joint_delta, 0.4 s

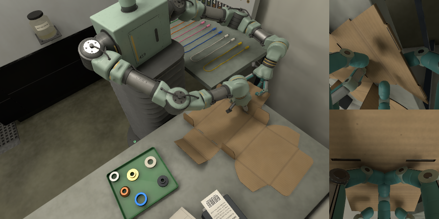R joints 65 -15 -88 56 -126 70 81, 472 259 5, 1 42 -91, -86 47 21, 0, tips 0 -7 132, 5 5 132, -7 4 134. L joints 42 57 -47 83 -114 95 74, 473 341 29, -1 -49 -87, 2 87 -49, 48, tips 0 32 133, 28 -16 132, -28 -16 133. Torso joints 366. Base. Camera 719 -405 869, -49 34 -80, 68 72 -12

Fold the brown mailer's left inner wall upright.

R494497499492501496496522t500519483i475484471m527485470 L477491557461634522431499t500500500i499500500m500500500 B500500500
